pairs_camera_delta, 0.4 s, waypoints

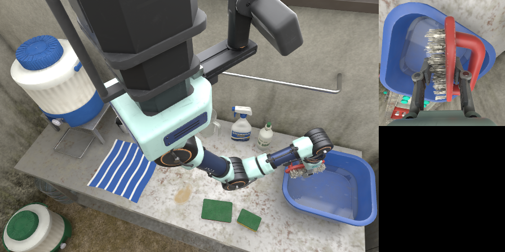R 469 179 1012, 18 55 82, -19 -80 57, 35. Base. Camera 1206, -9 -57 -81

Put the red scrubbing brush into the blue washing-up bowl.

position x=-1 y=+0 z=+0 rotation rx=-0.1 ry=+0.0 rz=+0.0 grip=-35 | base forward=+39 left=-46 turn_left=-4.5
